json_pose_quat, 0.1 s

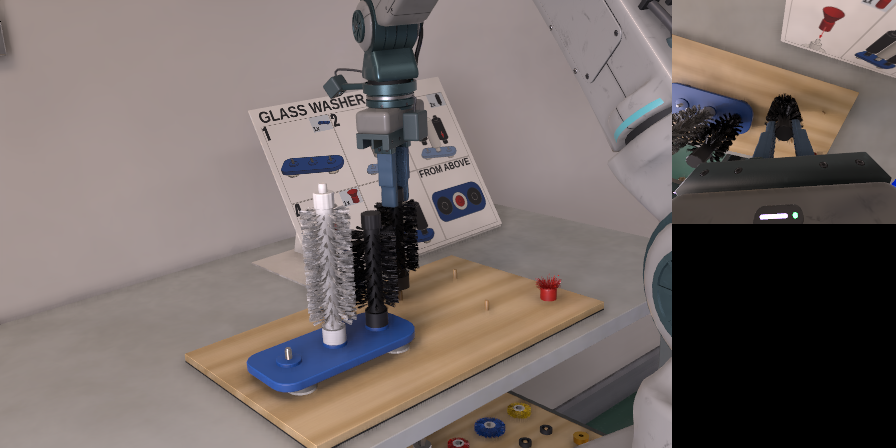R 637 -52 166, 0 0 -100, 57 -82 0, 23. Camera -234 418 434, 88 -38 -29, -42 -91 -7
{"arm": {"position": [0.637, -0.052, 0.166], "rotation": [0.000, -0.955, -0.296, 0.001], "gripper": 0.023}}

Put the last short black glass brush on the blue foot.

{"arm": {"position": [0.637, -0.052, 0.172], "gripper": 0.000}}
